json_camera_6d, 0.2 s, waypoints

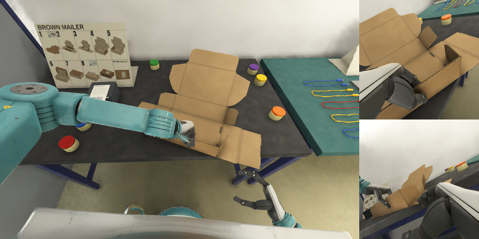R 211 232 504, -91 -19 37, 32 -88 34, 73, tips 15 3 124, 21 90 125, 4 91 126. L 38 93 563, 19 76 63, -39 64 -66, 0, tips 15 -41 124, 23 -53 125, 5 -53 125. Base. Head 4 54. Camera 1369, 0 -59 -81
{"right": {"position": [0.211, 0.232, 0.504], "rotation": [-0.258, -0.428, -0.866, 0.321, -0.883, 0.341], "gripper": 0.073, "thumb": [0.015, 0.003, 0.124], "index": [0.021, 0.090, 0.125], "middle": [0.004, 0.091, 0.126]}, "left": {"position": [0.038, 0.093, 0.563], "rotation": [0.902, 0.115, -0.416, -0.387, 0.645, -0.660], "gripper": 0.000, "thumb": [0.015, -0.041, 0.124], "index": [0.023, -0.053, 0.125], "middle": [0.005, -0.053, 0.125]}, "base": [0.000, 0.000, 0.000], "head": [0.067, 0.945]}

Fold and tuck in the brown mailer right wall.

{"right": {"position": [0.211, 0.242, 0.537], "rotation": [-0.226, -0.409, -0.884, 0.335, -0.885, 0.324], "gripper": 0.072, "thumb": [0.015, 0.003, 0.124], "index": [0.021, 0.091, 0.125], "middle": [0.004, 0.091, 0.126]}, "left": {"position": [0.039, 0.097, 0.567], "rotation": [0.903, 0.115, -0.415, -0.386, 0.642, -0.662], "gripper": 0.000, "thumb": [0.018, -0.072, 0.108], "index": [0.020, -0.040, 0.119], "middle": [0.005, -0.042, 0.119]}, "base": [0.000, 0.000, 0.000], "head": [0.067, 0.945]}
